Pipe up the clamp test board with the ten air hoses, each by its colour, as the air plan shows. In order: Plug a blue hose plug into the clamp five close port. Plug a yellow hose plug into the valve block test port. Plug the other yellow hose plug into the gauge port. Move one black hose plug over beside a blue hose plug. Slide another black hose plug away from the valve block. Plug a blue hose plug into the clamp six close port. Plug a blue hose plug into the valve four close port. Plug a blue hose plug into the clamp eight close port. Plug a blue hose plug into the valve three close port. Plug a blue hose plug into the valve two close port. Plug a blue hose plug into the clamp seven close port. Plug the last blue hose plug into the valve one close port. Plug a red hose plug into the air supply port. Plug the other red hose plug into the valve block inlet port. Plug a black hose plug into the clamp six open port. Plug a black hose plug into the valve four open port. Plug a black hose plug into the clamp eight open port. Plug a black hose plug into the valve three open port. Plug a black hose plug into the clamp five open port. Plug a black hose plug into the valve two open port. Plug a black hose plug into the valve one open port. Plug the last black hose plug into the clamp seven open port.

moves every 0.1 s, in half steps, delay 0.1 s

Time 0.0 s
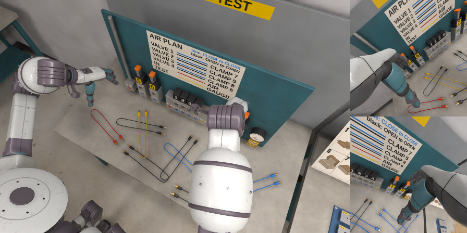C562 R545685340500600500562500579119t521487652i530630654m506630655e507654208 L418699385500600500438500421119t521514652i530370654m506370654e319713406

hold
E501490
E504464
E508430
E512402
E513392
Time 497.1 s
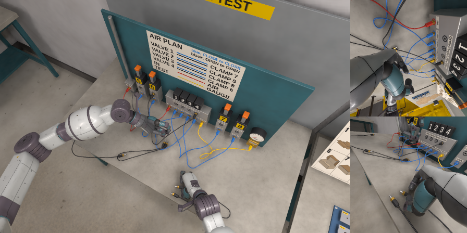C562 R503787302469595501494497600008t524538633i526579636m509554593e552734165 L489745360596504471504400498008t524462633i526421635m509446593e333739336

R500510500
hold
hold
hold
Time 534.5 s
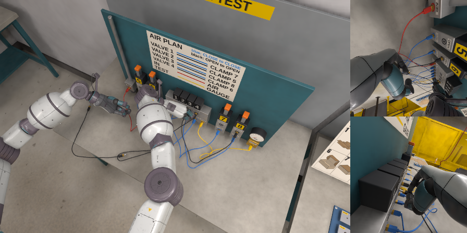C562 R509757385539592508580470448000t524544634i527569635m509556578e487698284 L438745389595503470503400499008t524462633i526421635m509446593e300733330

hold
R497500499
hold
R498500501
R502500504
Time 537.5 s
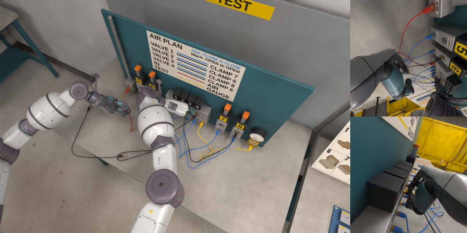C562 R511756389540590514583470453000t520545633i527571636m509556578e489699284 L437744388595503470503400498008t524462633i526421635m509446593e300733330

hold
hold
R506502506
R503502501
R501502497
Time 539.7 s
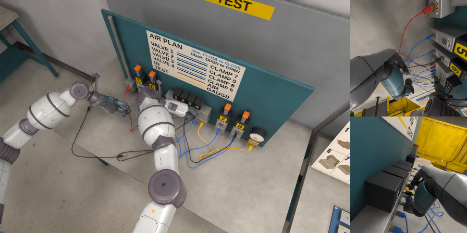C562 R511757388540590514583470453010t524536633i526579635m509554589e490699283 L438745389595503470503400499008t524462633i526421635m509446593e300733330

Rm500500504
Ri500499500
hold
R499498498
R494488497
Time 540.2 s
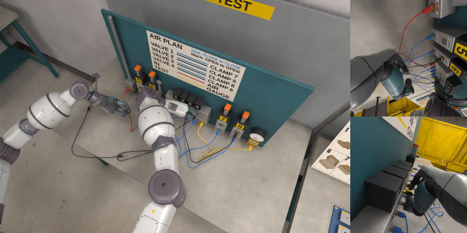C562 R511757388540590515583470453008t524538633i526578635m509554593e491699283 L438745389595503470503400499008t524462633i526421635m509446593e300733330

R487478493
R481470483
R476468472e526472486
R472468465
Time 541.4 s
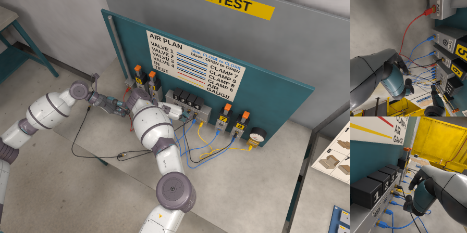C562 R503748379536592517585475453008t524538633i526578635m509554593e500690277 L434746389596508472507400497008t524462633i526421635m509446593e298731329

R486492467511500528500e558492461 L434512500509494525500
R485490465513500532500e559478458 L426512502510494526500
R483488466511500533500e556468456 L428512505510494526500
R485488469511500533500e553470455 L430516506510494526500
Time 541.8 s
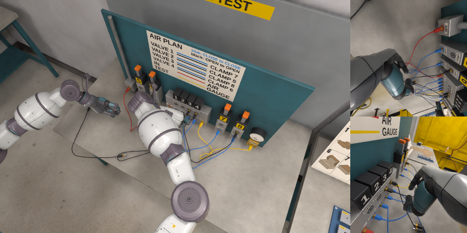C562 R499746372517595525588497452008t524538633i526578635m509554593e512687269 L420749390594526478524403491008t524462633i526421635m509446593e289725326

R486492471511500533500 L435520506508494527500
R490498474511500533500 L437520505508494527500
R493500479511500533500e551514456 L440518503508494527500
R496498484511498533500 L441516505511494528500e477482492
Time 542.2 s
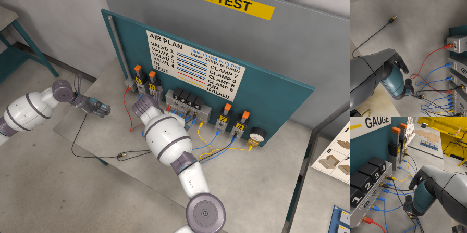C562 R496745367496594533586520453008t524538633i526578635m509554593e522687260 L407754391588544484542410487008t524462633i526421635m509446593e282720324

R496498484513498532500 L444518506511494528500
R495494487515498531500 L448510508510494526500
R494508485515498531500 L451524502508494527500
R494504489515498531500 L455522509510492526500
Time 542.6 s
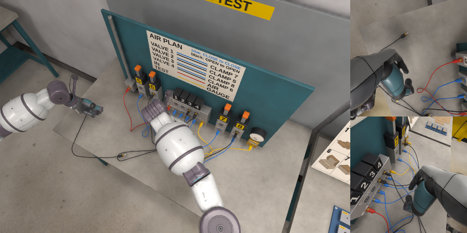C562 R493744364476588542580542457008t524538633i526578635m509554593e531691251 L395758393579561492559421483008t524462633i526421635m509446593e279717322

R495502491515500531500e537550455 L458520514510492526500
R492502490515500531500 L459518518508494527500e506490506
R494504489515498531500 L462518518509494529500
R493500492517498532500 L463516520511494528500
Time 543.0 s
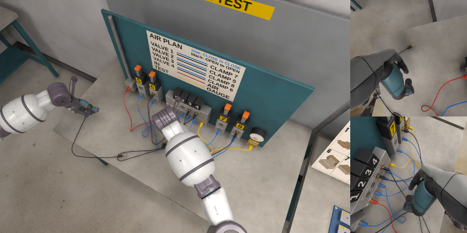C562 R491744363459576550569562463008t524538633i526578635m509554593e538699242 L386763397567574500573434481008t524462633i526421635m509446593e279715323

R492506490515498531500 L464522517511494528500
R493504495516498530500 L465520519512496526500
R491502496516498530500 L467522518512496526500
R491506496515498531500 L468522517511496528500
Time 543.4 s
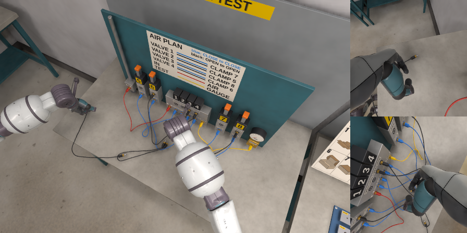C562 R489744362444560557555578471008t524538633i526578635m509554593e543708234 L377767401552585508584450479008t524462633i526421635m509446593e280715324

R492504498515500531500 L471520518511494528500
R492506498517500532500 L472522515511494528500
R492506498517498532500 L471522514513496527500
R491508500516498530500 L473522513513496527500
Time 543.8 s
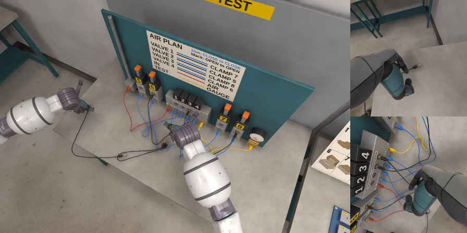C562 R487744362433541562537591480008t524538633i526578635m509554593e545717226 L370772404535592517593469479008t524462633i526421635m509446593e283716325

R489506504516498530500 L474522514513496527500
R489508504515498531500 L477526517511494528500e523504513
R489508506515498531500 L479526516510494526500
R492506507514500526500 L483522514511496524500
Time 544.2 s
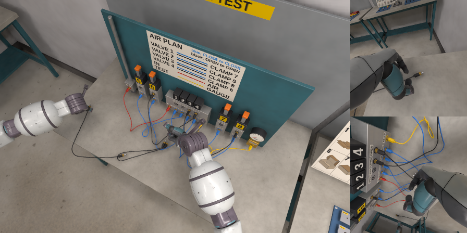C562 R484744363426519565517598490008t524538633i526578635m509554593e545727221 L364776408516595525597488481008t524462633i526421635m509446593e287717327

R491506505512500523500e497536481 L485520510510496522500
R491504505511500519500 L490516508507496517500
R495502503508500514500 L494510506506498511500
R496502502 L497506504
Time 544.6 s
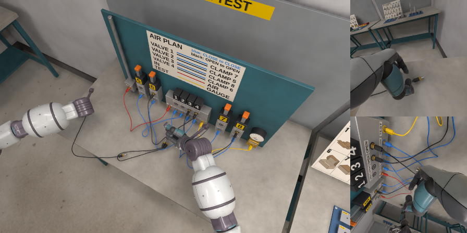C562 R482745364425505566504600498008t524538633i526578635m509554593e544733218 L361780410504595530598501482008t524462633i526421635m509446593e290719329

L500502500502500504500
hold
L500500500500500500500
L502502504
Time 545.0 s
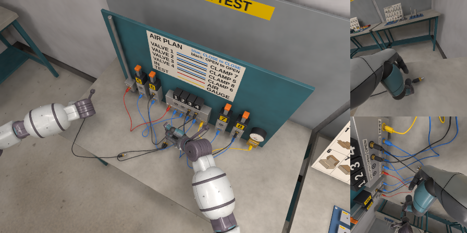C562 R482745364425504566503600498008t524538633i526578635m509554593e544733218 L361780410503595531598502482008t524462633i526421635m509446593e291719329

L504512511500498500500
L506522519500496500500
L507528526500494500500
L507526526500494500500
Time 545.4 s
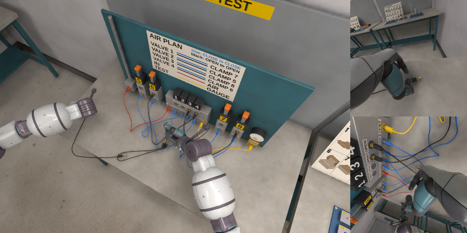C562 R482745364425504566503600498008t524538633i526578635m509554593e544733218 L362783414503595531599502485008t524462633i526421635m509446593e294721330

L506526515
L503524505e506504503
L500520500
L502512499
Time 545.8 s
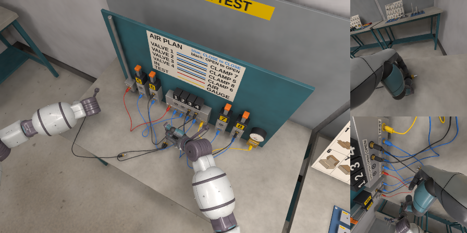C562 R482745364425504566503600498008t524538633i526578635m509554593e544734218 L363788416502595531599502486008t524462633i526421635m509446593e297723331

L502506499
hold
hold
Lt500499500i500502500
Lt500496500i501505500
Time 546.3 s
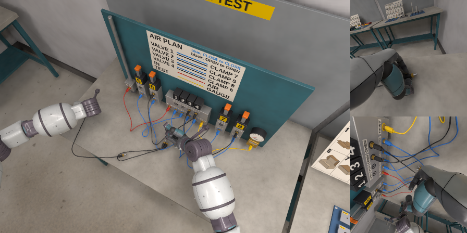C562 R482745364425504566503600498008t524538633i526578635m509554593e544734218 L363789416502595531599502486008t524462633i526422635m509446593e297723331

hold
Lt500496500i501505500
Li500505500
Lt499497500i500505500
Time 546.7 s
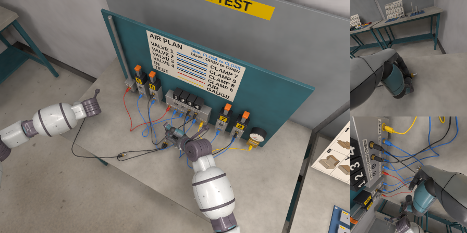C562 R482745364425504566503600498008t524538633i526578635m509554593e544734218 L363789415502595531599502486001t525458633i527427636m509446593e297723331

Lt500501499i500501499
Lt500499498i500502498m500500497
Lm500501496
Lt500496499i500503499
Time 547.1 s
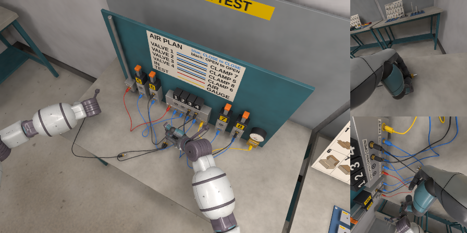C562 R482745364425504566503600498008t524538633i526578635m509554593e544734218 L363789416502595531599502486001t524459632i527429635m509446590e297723331

Lm500500496
Lm500500496
Li501503499m500500496
L498500501i501504499m500500496
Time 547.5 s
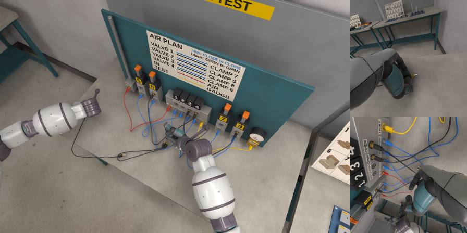C562 R482745364425504566503600498008t524538633i526578635m509554593e544734218 L363789415502595531599502486000t524458633i527429635m509447585e297723331

L498494501
L498486501
L498480501t501496499m500499498
L497478499t501497499i500502499
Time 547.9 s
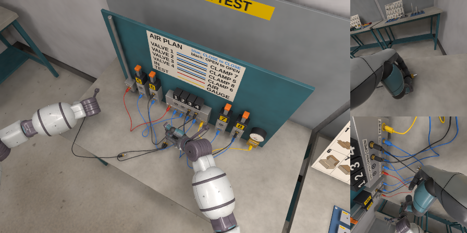C562 R482745364425504566503600498008t524538633i526578635m509554593e544734218 L363787416502595531599502486000t524457633i528430636m509446582e296722331

L498478501m500499501
L498480501
L498480501m500500503
L500480500
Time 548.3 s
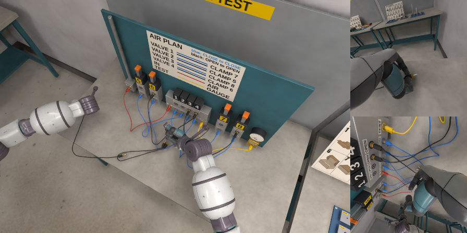C562 R482745364425504566503600498008t524538633i526578635m509554593e544734218 L363783416502595531599502486000t524457633i527430636m509445583e296721331

hold
hold
L500500500
hold
L498496501m500500501
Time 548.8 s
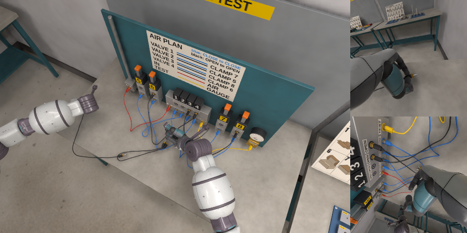C562 R482745364425504566503600498008t524538633i526578635m509554593e544734218 L363781416502595531599502486000t524457633i527430636m509445584e296720331

L496480502498504496500t501495498i501505497m500500499
L492458502498508492500t501494498m500499497e476474493
L486438503496512489500i501506497m500500496
L481426503495514487500i501505497m500500496
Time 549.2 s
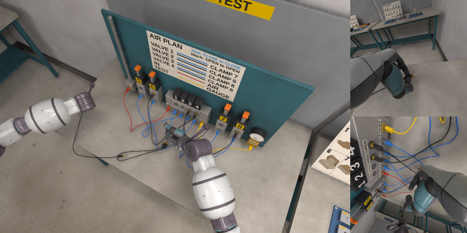C562 R482744364425504566503600498008t524538633i526578635m509554593e544733218 L362774416508595529598498481000t525457633i527430635m509445582e291716330

L480420504495516487500i501506497m500499497
L481416506495516487500
L478418505494516485500e460462481
L475418505494516485500
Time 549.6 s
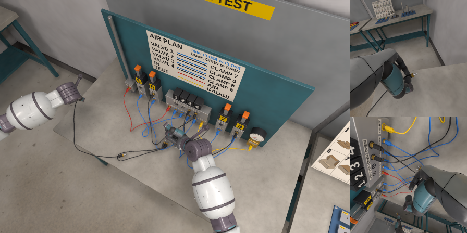C562 R482745364425504566503600498008t524538633i526578635m509554593e544733218 L358757417520595524595488471000t525457633i527430636m509444579e283710326

L471416505494516485500
L472418504492516486500
L471418505493512488500
L471420505493512488500
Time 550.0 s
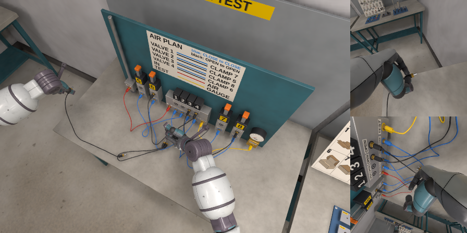C562 R482745364425504566503600498008t524538633i526578635m509554593e544733218 L353740417531594517590477462000t525457633i527430636m509444579e276704322

L469422506492512489500e480470488
L465418508492512489500
L460420510491512487500
L455422513492512486500
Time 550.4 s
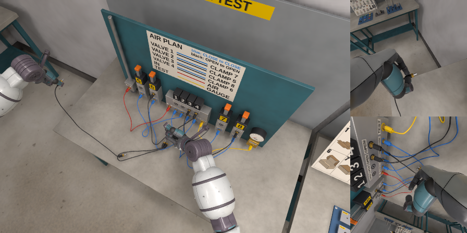C562 R482745364425504566503600498008t524538633i526578635m509554593e544734218 L346724419540591509584468456000t525457633i527430636m509444579e273699320

L451434518491512487500
L445444521492512489500
L441454525492512490500
L437462526493510492500
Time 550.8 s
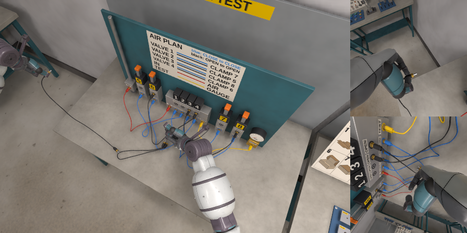C562 R482745364425504566503600498008t524538633i526578635m509554593e544734218 L336712422548588499577458452000t525457633i527430636m509444579e272696320

L439472526493508492500e499484498
L444482526496506493500
L457490521498504496500
L469492515499502498500t500495498
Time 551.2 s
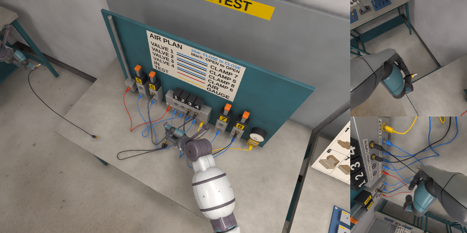C562 R482745364425504566503600498008t524538633i526578635m509554593e544734218 L324707427552585493572452450000t525457633i527430636m509444579e272693320

L486494508
hold
hold
hold
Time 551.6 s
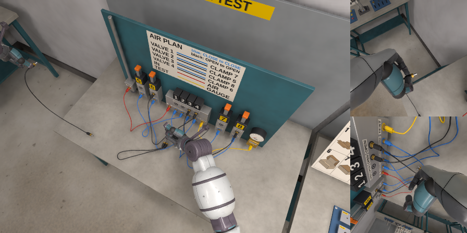C562 R482745364425504566503600498008t524538633i526578635m509554593e544734218 L323706428552585493572452449000t525457633i527430636m509444579e273693320

L504520500
L509542500497498499500
R500500500 L517566498t500496498i501505497
L521578497498496496500
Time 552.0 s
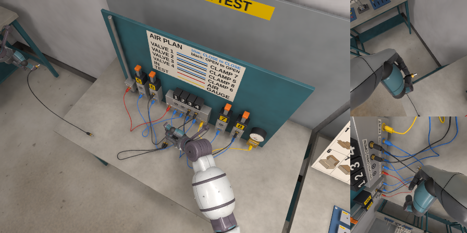C562 R482745364425504566503600498008t524538633i526578635m509554593e544734218 L325714428552585493572451451000t525457633i527430636m509444579e272695319

L529584495498496496500
L537582496496496497500i501506497e495518496
Re502498499 L544576497496496497500i501505497
L547570499498496496500
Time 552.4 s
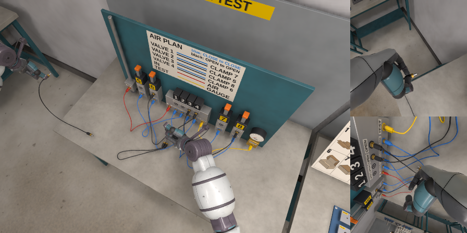C562 R482745364425504566503600498008t524538633i526578635m509554593e544734218 L332731427554584492573449454000t524457633i527430636m509444579e271699318

L555564497498496496500t500494498i501506497
L562562493496496497500t500495498m500500499
L570554494495494496500t500496498i501505497
L574550494497494495500
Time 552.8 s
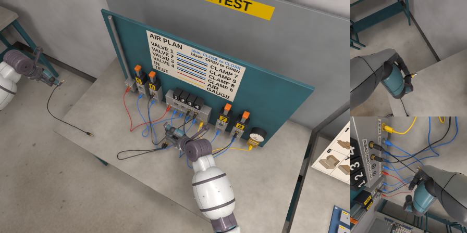C562 R482745364425504566503600498008t524538633i526578635m509554593e544733218 L344743426556582492573446457000t524457633i527430636m509444578e274704321

L578546492497496495500
L579540491498496496500
L584532491498494496500
L586528490498494496500
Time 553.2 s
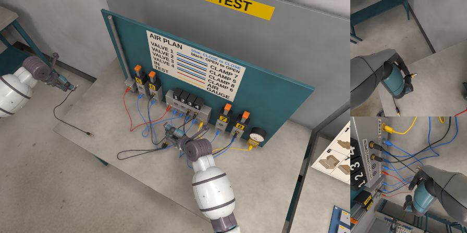C562 R482744364425504566503600498008t524538633i526578635m509554593e544733218 L361751424559581493573444461000t524457633i527430635m509444578e280708325

L583522484495496496500
L581514481498496496500e533508518
L582506478498496496500
L586502478498496496500
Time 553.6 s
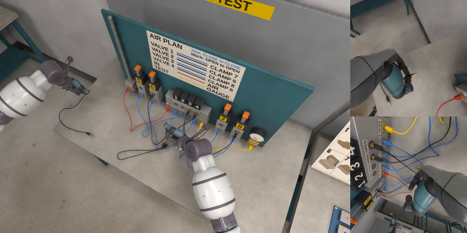C562 R482744364425504566503600498008t524538633i526578635m509554593e544733218 L378755421561579494572441464000t524457633i527430635m509444578e288710329

L588504477498496496500
L589506479499494498500e546508522
L588508481497494499500
L587508484498496496500
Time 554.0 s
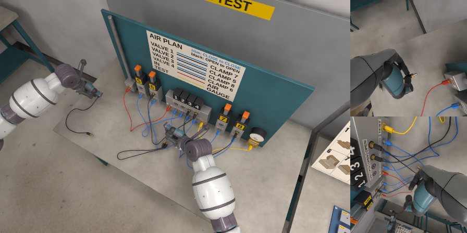C562 R482744364425504566503600498008t524538633i526578635m509554593e544733218 L396756416562578495573440468000t524457633i527430635m509444578e297713334

L585506485498496496500
L585500488e557504521
L587496493501500497500
L590498498501506497500
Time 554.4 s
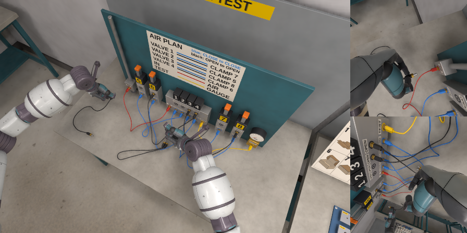C562 R482744364425504566503600498008t524538633i526578635m509554593e544733218 L413756414564577495572438469000t524457633i527430635m509444578e309714338

L591502503502510495500
L589498508503510496500e567500518
L580498509503508496500
L571494509503508496500t501494498i501507496
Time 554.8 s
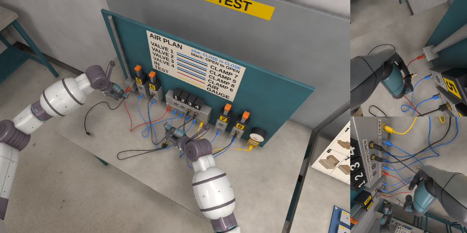C562 R482745364425504566503600498008t524538633i526578635m509554593e544733218 L431756415565575492568436464000t524457633i527430635m509444578e323715342

L552498508503506496500t501493498
L536498508t501496499i501505497
L519500506
L508498502502500499500
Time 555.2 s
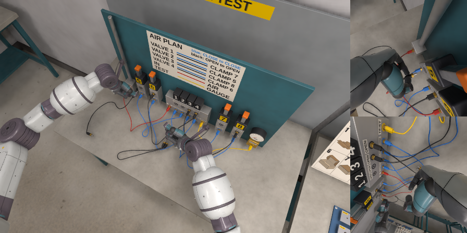C562 R482745364425504566503600498008t524538633i526578635m509554593e544733218 L440755416566574490566436462000t525457633i527430635m509444578e331715343

hold
hold
L502502508498498501500
L506504515498496501500
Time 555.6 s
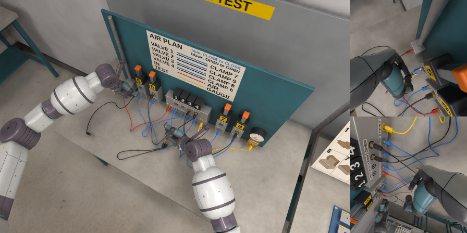C562 R482744364425504566503600498008t524538633i526578635m509554593e544733218 L440755417566574491566436462000t525457633i527430635m509444578e332715343

L510506518496496502500
L509506516496496502500
L504502511498496501500
hold
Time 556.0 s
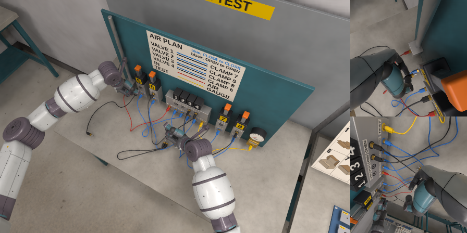C562 R482745364425504566503600498008t524538633i526578635m509554593e544733218 L442756420566575491568436465000t525457633i527430635m509444578e336715344

hold
hold
L504500503
L506500506
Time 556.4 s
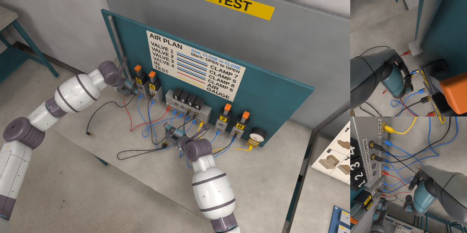C562 R482744364425504566503600498008t524538633i526578635m509554593e544733218 L442756420566575491568436465000t525457633i527430635m509444578e336715343

L507500508
L505502509
L505502509
L505500509
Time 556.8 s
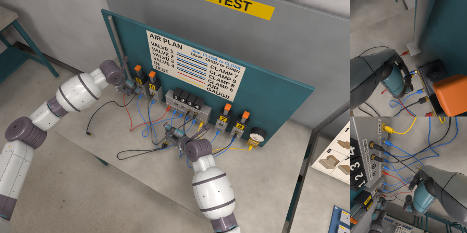C562 R482745364425504566503600498008t524538633i526578635m509554593e544733218 L443757422566575491568436465000t525457633i527430635m509444578e339715344

L505500509
L503500510
hold
Li501506497
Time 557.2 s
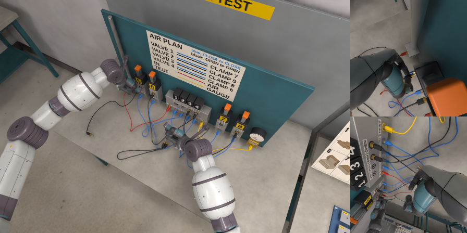C562 R482744364425504566503600498008t524538633i526578635m509554593e544733218 L443756423566575491568436465000t524457633i527430635m509444578e340714344

Lt501494498i501507496
Lt501493497
Lt501490496i502510494m500500501
L502500504t502484492i503516490m500501502
L503500505502498499500t503479489i504520487
Lm499500500
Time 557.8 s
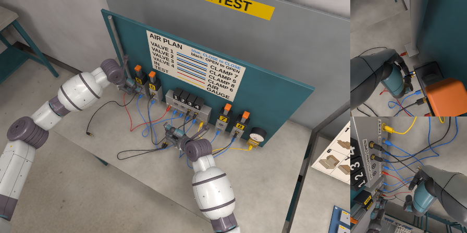C562 R482744364425504566503600498008t524538633i526578635m509554593e544733218 L444757424566575492568436465000t524456633i530430636m509445580e340714344

L503496505i502522486m500499499
L505498509t504479489e505490502
L506498511
L504498511
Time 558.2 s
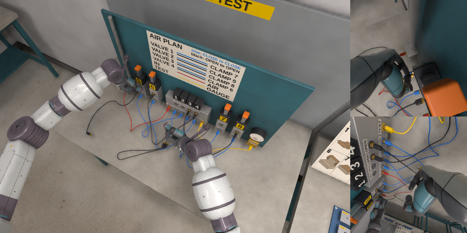C562 R482744364425504566503600498008t524538633i526578635m509554593e544734218 L444756425566574492568436465000t523455633i527430637m509444579e341713344

hold
hold
hold
hold
L506502506
